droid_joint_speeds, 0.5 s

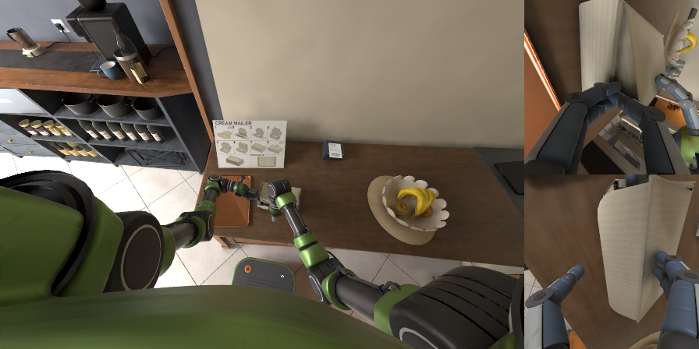R joints -33 4 89 13 -111 36, 424 1 96, 31 0 -95, 95 0 31, 98, tips 0 -48 146, 12 68 147, -12 67 147. L joints 15 15 44 83 -103 58, 478 108 74, 1 -78 -63, 1 -63 78, 0, tips 0 2 142, 12 3 144, -12 4 143. Torso joints 810. Base. Camera 99 13 970, 50 9 -86, 18 -98 0

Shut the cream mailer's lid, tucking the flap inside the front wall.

[0.00, 0.00, 0.00, 0.00, 0.00, 0.00, 0.32, 0.000, 0.000, 0.000, 0.000, -0.019, 0.001, 0.000, -0.015, 0.001, 0.00, 0.00, 0.00, 0.00, 0.00, 0.00, 1.00, 0.000, 0.000, 0.000, 0.000, 0.000, 0.000, 0.000, 0.000, 0.000, 0.000, 0.000, 0.000, 0.000]
